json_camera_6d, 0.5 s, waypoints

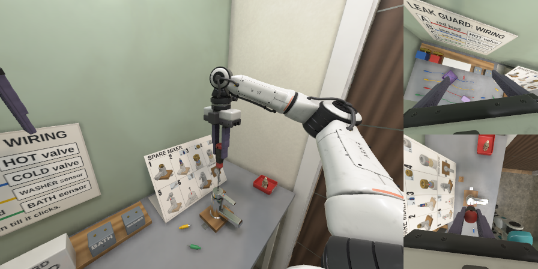R 69 68 505, 3 93 36, 63 26 -73, 31. L -398 17 231, -16 80 57, 42 -47 78, 128. Base. Camera 552, 0 -94 -33
{"right": {"position": [0.069, 0.068, 0.505], "rotation": [0.773, -0.251, 0.583, 0.634, 0.259, -0.728], "gripper": 0.031}, "left": {"position": [-0.398, 0.017, 0.231], "rotation": [-0.894, -0.365, 0.261, 0.419, -0.471, 0.776], "gripper": 0.128}, "base": [0.000, 0.000, 0.000]}

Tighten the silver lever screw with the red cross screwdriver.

{"right": {"position": [0.067, 0.067, 0.505], "rotation": [-0.089, -0.371, 0.924, 0.996, -0.031, 0.083], "gripper": 0.000}, "left": {"position": [-0.397, 0.017, 0.232], "rotation": [-0.893, -0.366, 0.261, 0.420, -0.473, 0.775], "gripper": 0.128}, "base": [0.000, 0.000, 0.000]}
